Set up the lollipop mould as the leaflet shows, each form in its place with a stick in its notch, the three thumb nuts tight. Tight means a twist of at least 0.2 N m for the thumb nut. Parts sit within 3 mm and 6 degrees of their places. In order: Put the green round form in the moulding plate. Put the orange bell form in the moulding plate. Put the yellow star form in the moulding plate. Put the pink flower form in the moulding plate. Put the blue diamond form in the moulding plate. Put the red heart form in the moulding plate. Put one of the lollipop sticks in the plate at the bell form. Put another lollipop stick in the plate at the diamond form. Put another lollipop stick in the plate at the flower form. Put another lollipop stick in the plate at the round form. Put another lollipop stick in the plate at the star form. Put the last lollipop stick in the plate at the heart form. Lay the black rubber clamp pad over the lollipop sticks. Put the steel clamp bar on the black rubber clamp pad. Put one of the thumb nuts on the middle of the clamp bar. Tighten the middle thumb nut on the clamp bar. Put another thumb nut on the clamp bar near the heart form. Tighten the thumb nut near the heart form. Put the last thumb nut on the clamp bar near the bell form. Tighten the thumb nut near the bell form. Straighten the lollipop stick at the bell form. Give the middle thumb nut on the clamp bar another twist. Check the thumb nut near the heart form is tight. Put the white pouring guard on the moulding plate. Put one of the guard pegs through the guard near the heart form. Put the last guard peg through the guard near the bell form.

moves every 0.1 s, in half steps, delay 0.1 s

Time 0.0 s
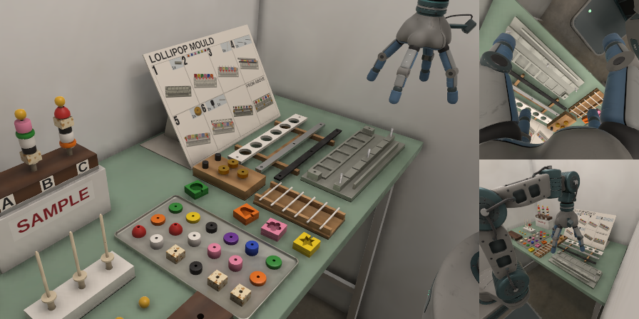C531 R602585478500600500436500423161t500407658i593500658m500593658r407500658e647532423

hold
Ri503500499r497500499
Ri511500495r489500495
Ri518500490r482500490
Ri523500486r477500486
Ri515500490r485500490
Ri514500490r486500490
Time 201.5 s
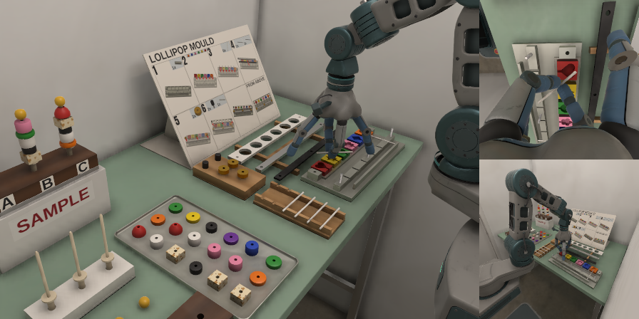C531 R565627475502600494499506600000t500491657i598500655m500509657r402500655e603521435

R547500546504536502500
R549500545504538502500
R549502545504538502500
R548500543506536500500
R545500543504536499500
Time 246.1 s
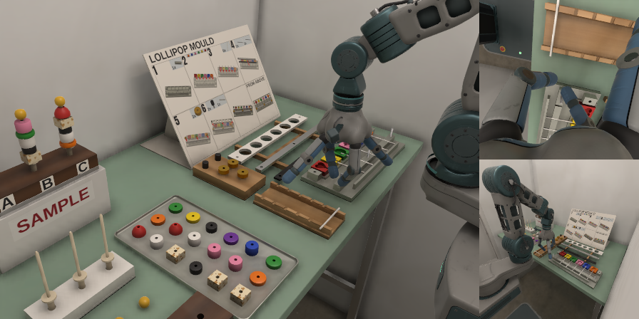C531 R560626442505600493462509592015t500483657i624500639m500517657r376500638e607519418

R487500465497468500500
R487500468497470500500
R489500470496470498500
R489500470496472498500
R489500473497474500500
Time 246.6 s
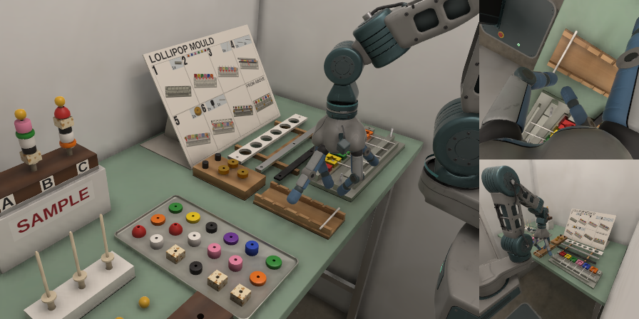C531 R557626433509599492437512577015t500483657i624500639m500517657r376500638e605519417

R490500474497476500500
R491500476497478500500
R491502478497480500500
R492510480499486499500
R492520483500492500500
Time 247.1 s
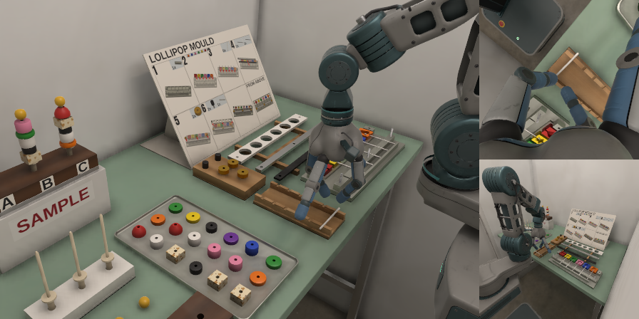C531 R554626427511599492424513563015t500483657i624500639m500517657r376500638e603519417

R494528484500496500500
R496532487
R498532491
R499528496
R501522499
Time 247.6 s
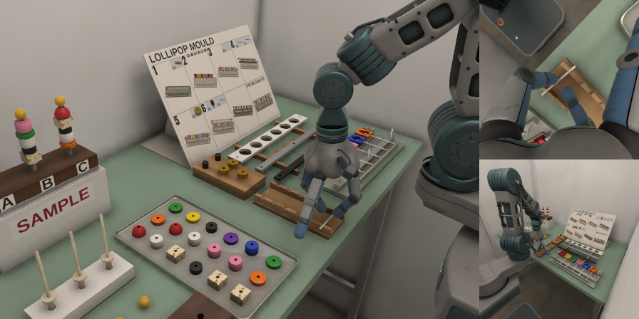C531 R553634423512599492421514560015t500483657i624500639m500517657r376500638e596519417

R501520501
R501516501e490504512
R500512500
R500506500
hold
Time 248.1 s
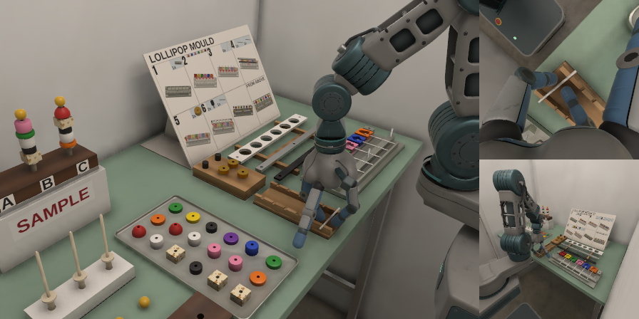C531 R553639423511599492421514560015t500483657i624500639m500517657r376500638e592520419

R500500500
hold
hold
Rt500505500m500495500
hold
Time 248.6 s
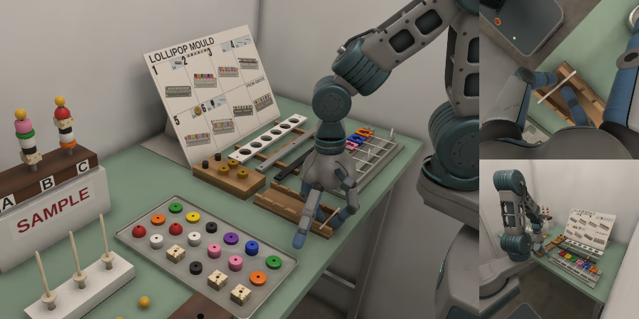C531 R553639423511599492421514560015t500483657i624500639m500517657r376500638e592520419

Rt500505500m500495500
Rt500505500m500495500
Rt500505500m500495500
Rt500505500m500495500
Rt500502499m500497498
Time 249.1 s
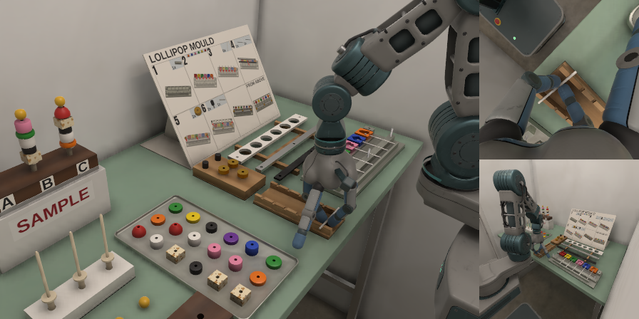C531 R553639423511599492421514560001t500490658i624500639m500511658r376500638e592520419

Rt500504497i498500502m500492495r502500502
Rt500506495i494500505m500490493r506500506
Rt500506496i493500506r507500506
Rt500507497i493500506m500490495r508500506
R500498500i493500505r507500506
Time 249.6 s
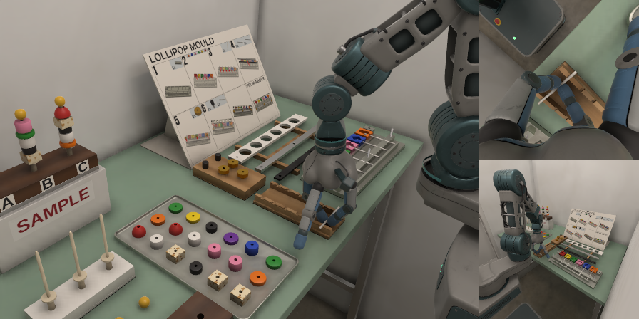C531 R553639423511599492421514560000t500491657i617500644m500510657r383500644e592520419

R500492500t500506497i493500505r507500505
R500484500i493500505r507500505
R500478500i493500505r506500504
R501472501i493500505r506500504
R500466503i496500502
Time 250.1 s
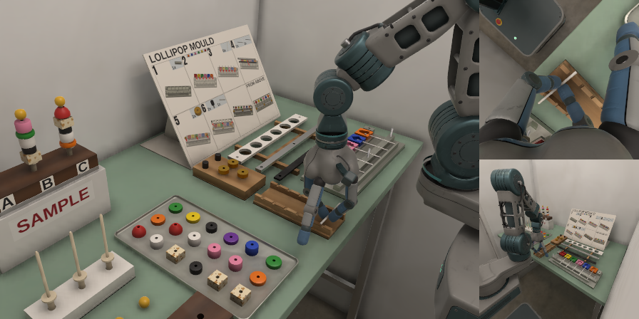C531 R553634423511599492421514560000t500491657i607500651m500510657r392500651e596519418

R501462507500504500500i499500500
R502462511500508500500i503500498
R505470517500514500500
R505486520501520501500i498500501
R506496524503526500500i498500501
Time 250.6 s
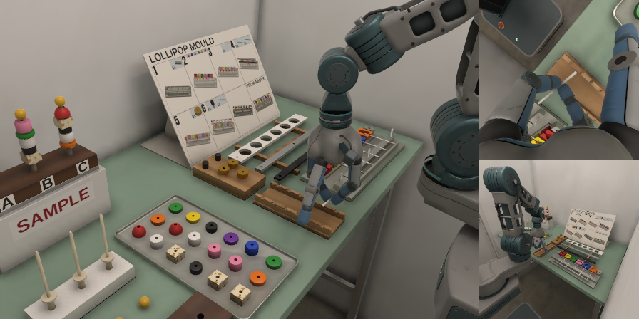C531 R554626427509599491427513568000t500491657i608500651m500510657r395500653e604519417

R507500526503528500500
R509500527503532500500i497500501
R509500527503534500500
R510500529504534502500i496500502
R511500530504536502500i495500503
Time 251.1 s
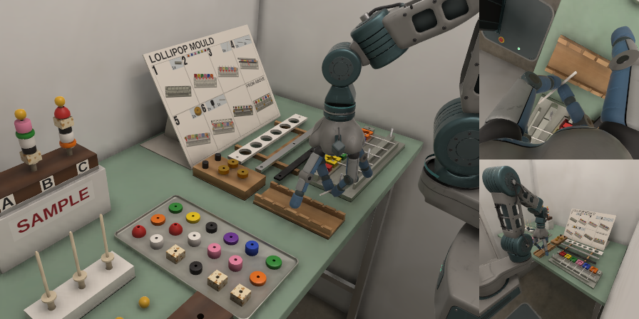C531 R556626433507599491448511585000t500491657i603500653m500510657r395500653e605519418

R511500530504536502500
R509500530504536502500e508500509
R509500530503536500500
R510500532503536500500
R509500530504536502500
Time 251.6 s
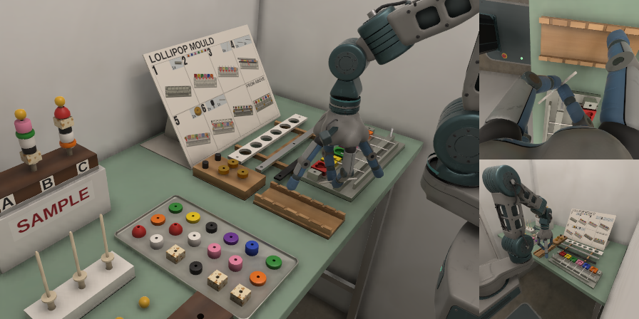C531 R558626441503600493479508598000t500491657i599500656m500510657r395500653e607519419

R509500530504536502500
R510500532504536502500i501500499
R510500532504536502500
R511500530506536500500
R511500530506536500500i498500501
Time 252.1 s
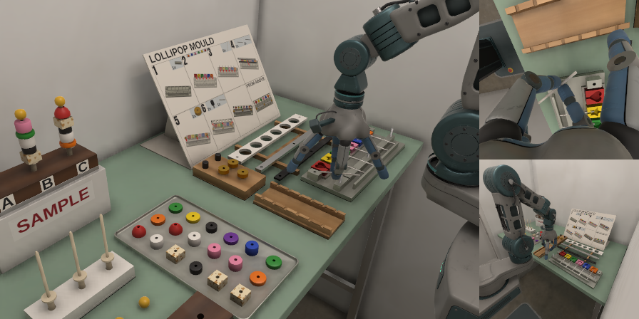C531 R561626450500600496513504599000t500491657i599500655m500510657r395500653e608519419

R510500529503536500500
R509500530503536500500
R507500529504534502500
R507500526504530502500
R509500524503528500500
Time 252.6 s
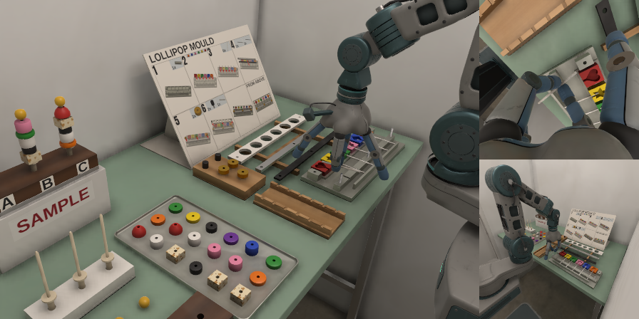C531 R563627458499600500547501588000t500491657i597500656m500510657r395500653e608519420

R507500523503526500500
R506506522503522500500
R506514522501516501500
R507524523501510501500
R506528522
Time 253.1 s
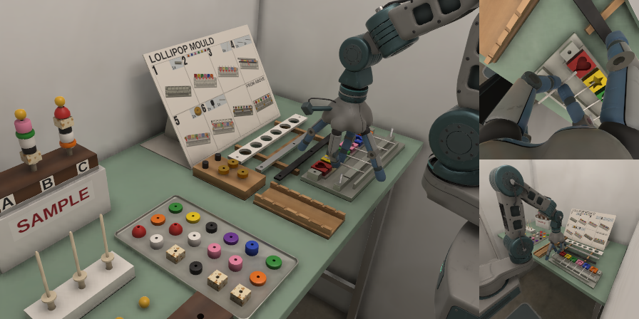C531 R565629465498600501562500578000t500491657i597500656m500510657r395500653e605519423

R505528514
R502526509
R503522503
R500516500
R500508500
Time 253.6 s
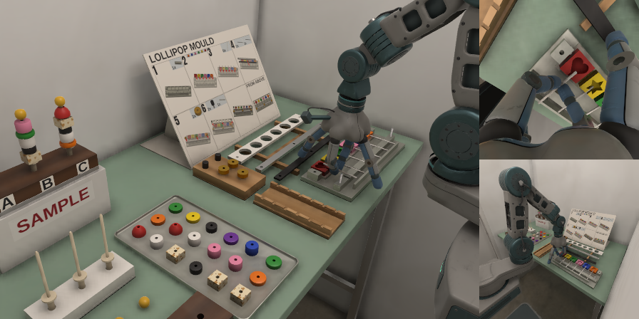C531 R566636467498600501562500578000t500491657i597500656m500510657r395500653e602520428

hold
hold
R500502500
R500504500
R500504500
R500504500
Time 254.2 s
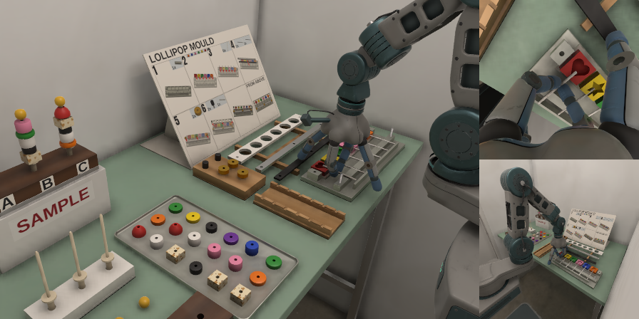C531 R566637467498600502562500578000t500491657i597500656m500510657r395500653e601520429

R500506500
R500506500
R500504500
R500502500
R500502500
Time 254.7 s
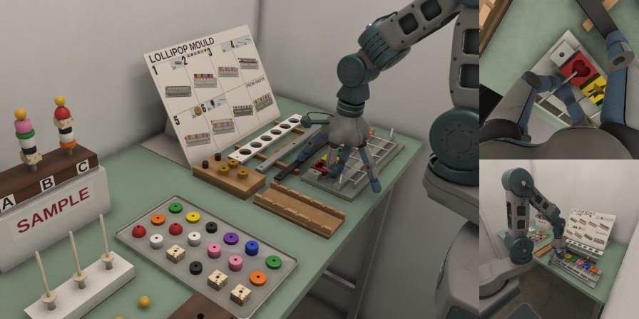C531 R566638467498600502562500578000t500491657i597500656m500510657r395500653e600520430

hold
hold
hold
Rt500503499m500494497
Rt500499500m500499500
Rt500498500m500502500
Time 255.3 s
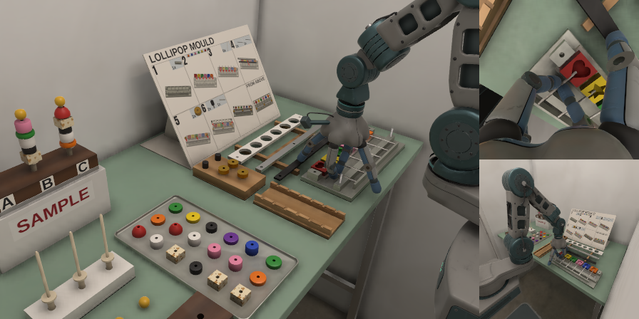C531 R566638467498600502562500578000t500491657i597500656m500510658r395500653e600520430

Rt500496500m500504500
Rt500493499i508500496m500507499r495500496
Rt500494500i515500491r490500493
Ri520500487m500504500r489500492
Ri517500488m500501500r487500490
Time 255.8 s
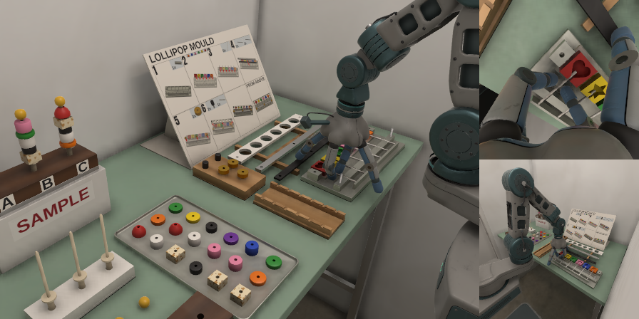C531 R566638467498600502562500578015t500483657i610500649m500517657r387500647e600520430

Ri512500491r490500492
Ri508500494r492500494
Ri505500496
Rr498500498
hold
R500494500i501500499
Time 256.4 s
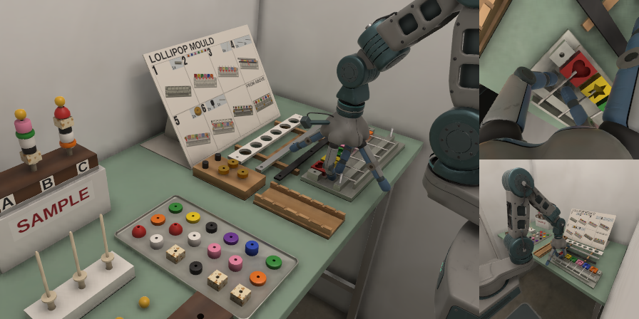C531 R566638467498600502562500578015t500483657i624500639m500517657r376500638e600520430

R500484500
R500472503500502500500
R498460507500504500500
R497454514500510500500
R493456525500516500500
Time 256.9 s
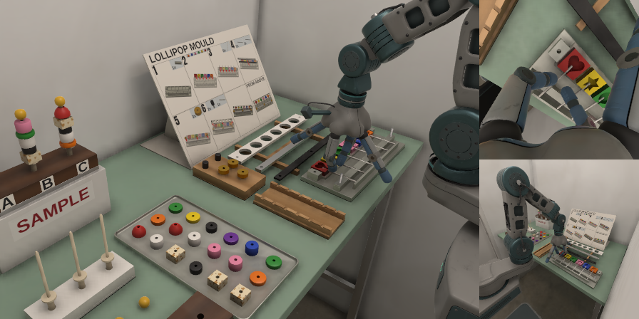C531 R565630468498600502565500576015t500483657i624500638m500517657r376500638e604519426

R490464528500518500500
R492476521499514499500
R495488513499508499500
hold
hold
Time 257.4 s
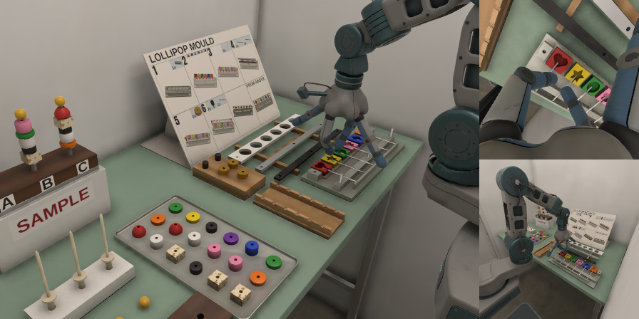C531 R564624473498600501573500569015t500483657i624500638m500517657r376500638e603519426

R500498500
hold
Rt500496502i499500501m500504502r501500501
Rt500478507i492500507m500522507r508500507
Rt500451507i481500514m500549507r519500514
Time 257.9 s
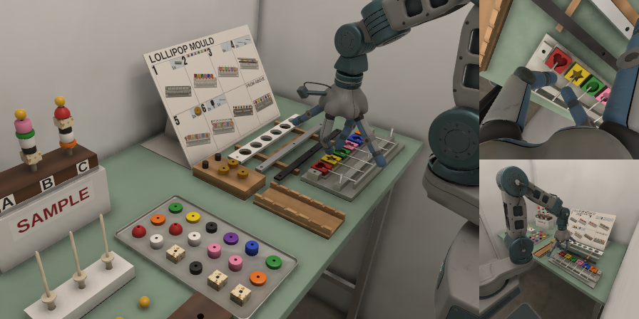C531 R564624473498600501573500569019t500481658i624500639m500519658r377500639e604519426

Rt500444502i475500516m500561501r525500516
Rt500449494i476500513m500557493r523500513
Rt500467492m500536492r515500507
hold
hold
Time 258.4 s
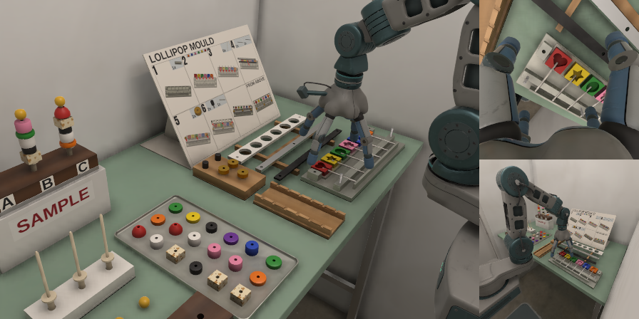C531 R564624473498600501573500569161t500408658i594500657m500591658r405500657e604519426

hold
R497500506500506500500t500512500i487500501m500488500r513500501
R494500514500512500500m500488500r513500500
R492502524500518500500t500511500i488500500m500489500r512500500
R489502532500524500500t500511499i490500499m500490499r510500499
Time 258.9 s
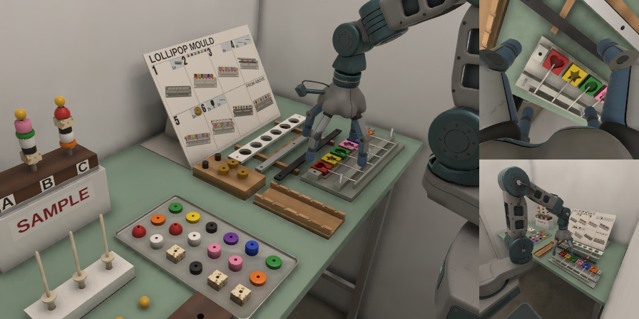C531 R563624476499600501578500563144t500419658i581500658m500581658r418500658e602520428

R487500536500528500500t500511500i490500500m500489500r511500500
R484500539500530500500t500511500i489500500m500489500r511500500
R484500539500532500500t500512500i489500500m500489500r512500500
R484500539499532499500t500512500i489500500m500489500r512500500
R487500539499530499500t500512500i489500500m500489500r511500500
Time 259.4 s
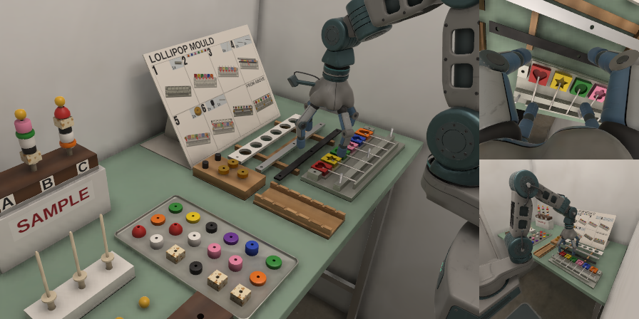C531 R559624485500600501591500541114t500435658i568500658m500568658r433500658e597521434

R487504536500528500500t500512500i489500500m500489500r512500500
R489510532500524500500t500512500i489500500m500489500r512500500
R489518526500520500500t500512500i488500500m500488500r512500500
R490524522501516501500t500512500i488500500m500488500r512500500
R494524517501512501500t500512500i488500500m500488500r512500500
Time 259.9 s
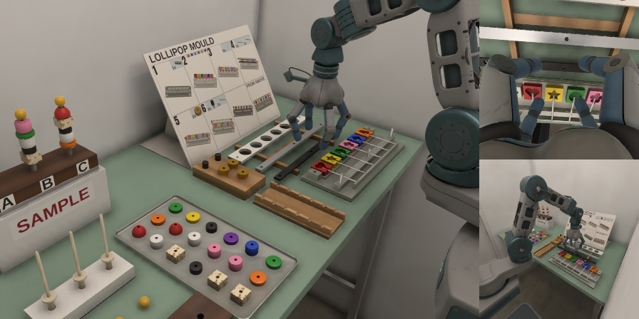C531 R555628494500600500598500518075t500455658i550500658m500549658r451500658e591526443

R497518511500508500500t500512500i487500500m500487500r512500500
R497514508500504500500t500505500i487500500m500487500r513500500
Rt500505500i494500500m500494500r506500500
Ri494500500m500494500r506500500
Rt500505499i495500498m500495498r504500498
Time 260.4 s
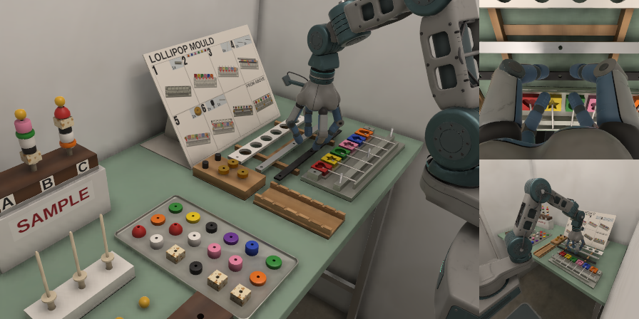C531 R555631496500600500599500514049t500467658i536500658m500535658r466500658e589527446

Rt500501499i498500499m500498499r501500499
R501502501t500499500i498500500m500499500r501500500
R501508501t500499501
R503516500
R501524499
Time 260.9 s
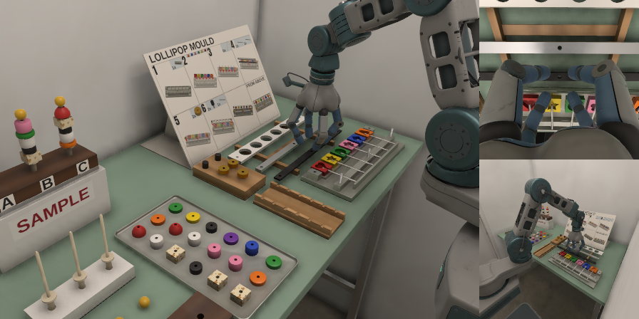C531 R555633496500600500599500514046t500468658i532500658m500533658r468500657e589528446

R503526500
R503524500
R503522500
R500516500
R500514500
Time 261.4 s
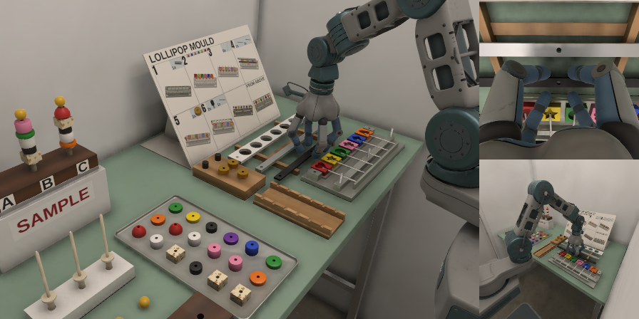C531 R556639496500600500599500514046t500468658i532500658m500533658r468500657e587530449

R500510500
R500508500
R500504500
hold
hold
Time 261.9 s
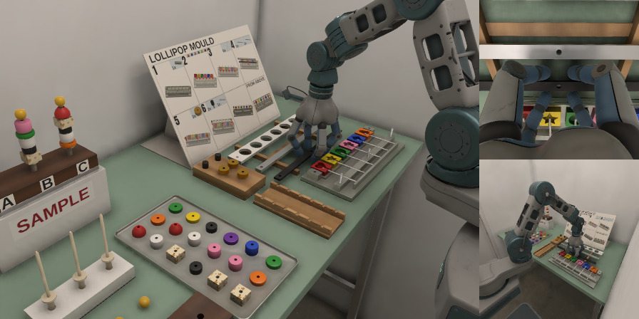C531 R556641496500600500599500514046t500468658i532500658m500533658r468500657e587530450

Rt500506500i495500500m500495500r505500500
hold
Rt500506500i494500500m500495500r505500500
Rt500506500i494500500m500495500r505500500
Rt500506500i495500500m500495500r505500500
Rt500507499i494500500m500495500r505500500
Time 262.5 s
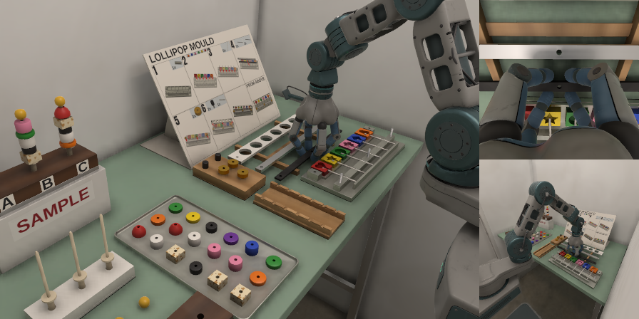C531 R555641496500600500599500514030t500477659i524500658m500526658r475500658e587530450

Rt500501499i497500500m500499500r500500499
Rt500506497i494500497m500493497r506500497
Rt500509495i489500494m500487494r513500494
Rt500512495i485500492m500483492r517500493
hold
Rm500485493
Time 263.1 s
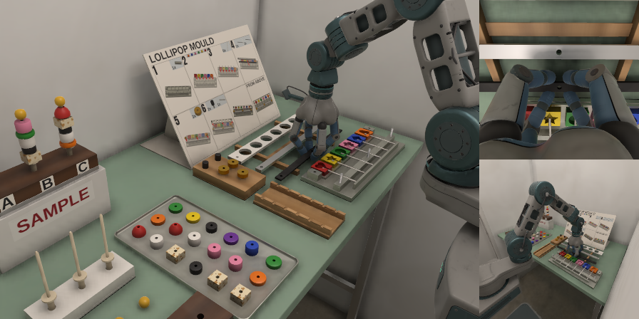C531 R556641496500600500599500514026t500479657i521500657m500524657r476500657e587530450

R500494500
R500490500
R500484500
R501480499
R503476500
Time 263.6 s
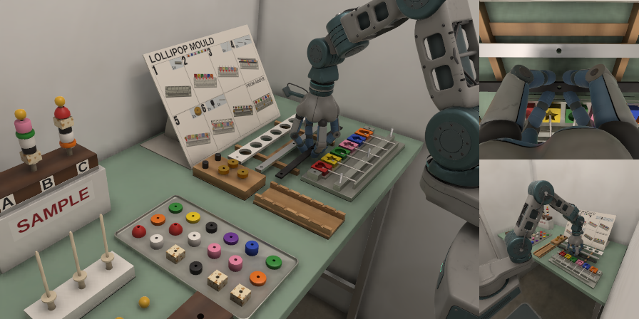C531 R556638496500600500599500514026t500479657i521500657m500524657r476500657e587530449

R504474499
R511472498500502500500
R517472495
R526472493
R534474490
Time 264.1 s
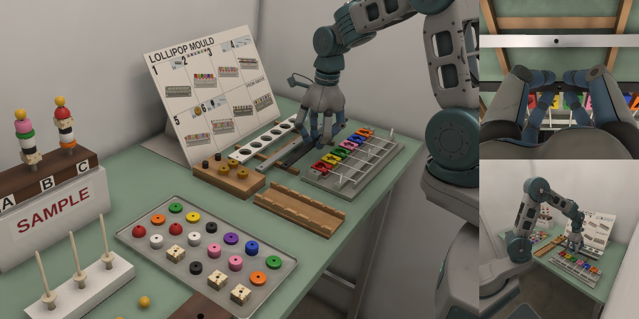C531 R558631495500600500599500513026t500479657i521500657m500524657r476500657e591527445

R543478488e536486483
R547482487499502499500
R552490488
R553496487
R550500487
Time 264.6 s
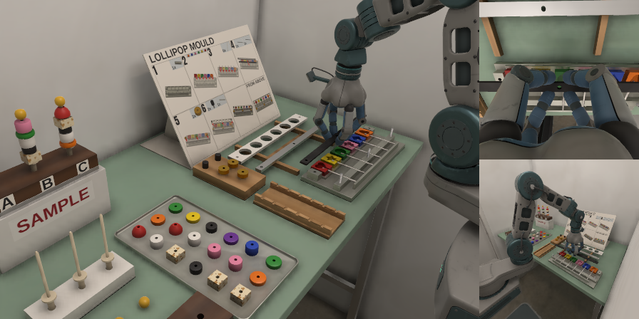C531 R571627492500600500599500512026t500479657i521500657m500524657r476500657e599523440

R549500488499502499500
R543500488
R542500489
R540500491500502500500i487500494m499485493r515500493
R536500492m499485493
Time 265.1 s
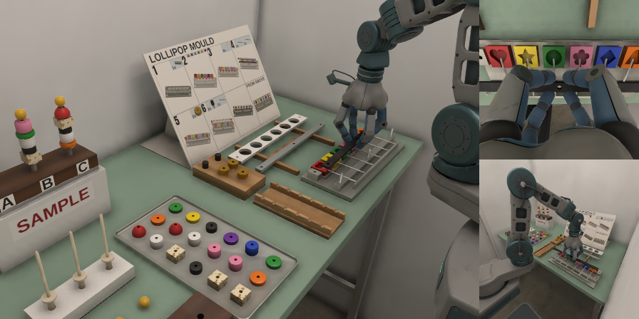C531 R584627489500600500599500511026t500479657i521500657m500524657r476500657e607520435

R530500491m499485493
R526502493m499485493
R520504495m498485493
R514506498m498485493
R507510499m498485493
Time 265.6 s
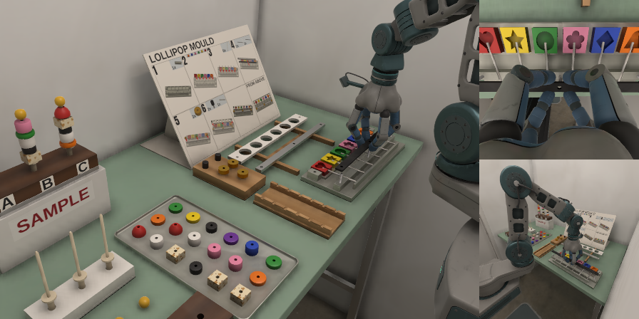C531 R590627487500600500599500511026t500479657i521500657m500524657r476500657e610520433

R504512499t500510496m498485493
R501512499m498485493
R500508500m498485493
R500504500m498485493
Rm498485493
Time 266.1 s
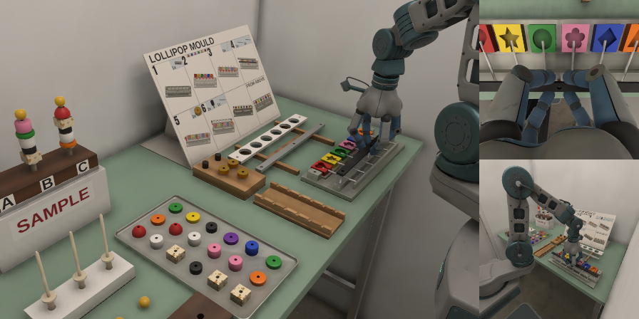C531 R591630487500600500599500511026t500479658i521500657m500524657r476500657e610520434

Rm498485493
Rm498485493
Rm498485493
Rm498485493
R499500501497502500500m498485493
R497502500m498485493
R500504500499500501500m498485493
Rm498485493
R500502500m498485493
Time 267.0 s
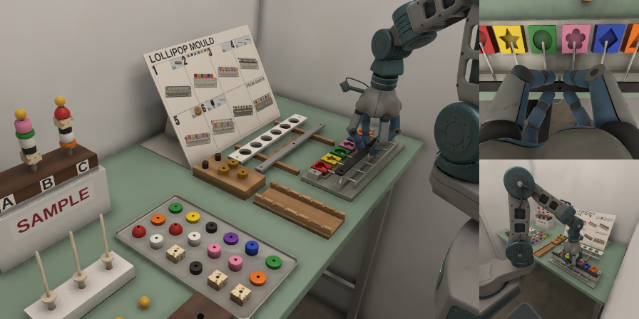C531 R590630487500600498599500510026t500479658i521500657m500524657r476500657e610520435

Rm498485493
Ri488500494m498485493
Rm497485493r516500493
Rm497485493
Rm497485493
Rm497485493
R501502499m497485493
R500504500m497485493
